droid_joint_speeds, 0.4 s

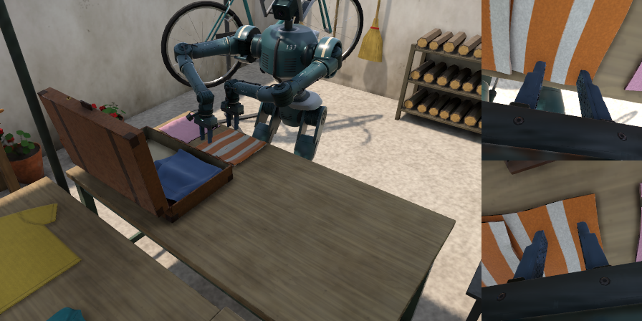R joints 89 45 -113 104 -102 65 -107, 454 -204 55, 9 0 -100, -17 -99 -1, 38. L joints 74 -16 -101 87 72 -84 96, 282 -165 54, 5 0 -100, -17 -98 -1, 39. Torso joints 376. Base. Camera 1713 790 1013, -70 -44 -56, -52 85 -2

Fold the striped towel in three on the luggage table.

[0.02, 0.13, -0.10, 0.00, 0.00, -0.08, -0.13, 0.66, -0.05, -0.21, -0.05, -0.28, 0.01, 0.05, -0.06, 0.64, 0.005, 0.000, 0.000, 0.000]
